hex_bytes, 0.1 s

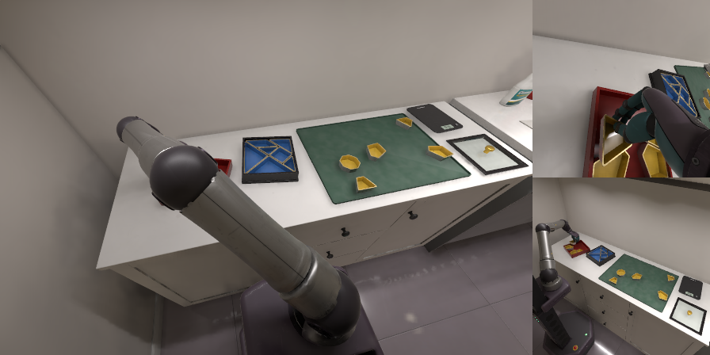R -318 574 526, -7 99 -12, 53 14 84, 0, tips 15 40 124, 24 51 125, 5 53 125, -10 42 56, -22 42 51. Base. Camera 651, 0 77 63, 100 0 0

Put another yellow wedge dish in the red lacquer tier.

801817857800800800FFF800800800800800800800800800800800800800800800800800800
